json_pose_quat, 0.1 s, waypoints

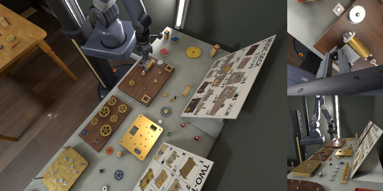R 280 -76 65, 0 0 -100, 65 -76 0, 16. Base. Camera 470 -598 720, -18 39 -90, 96 27 -8
{"arm": {"position": [0.280, -0.076, 0.065], "rotation": [0.001, 0.937, 0.349, -0.001], "gripper": 0.016}, "base": [0.000, 0.000, 0.000]}

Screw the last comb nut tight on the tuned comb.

{"arm": {"position": [0.281, -0.076, 0.065], "rotation": [0.001, 0.994, -0.108, 0.004], "gripper": 0.011}}
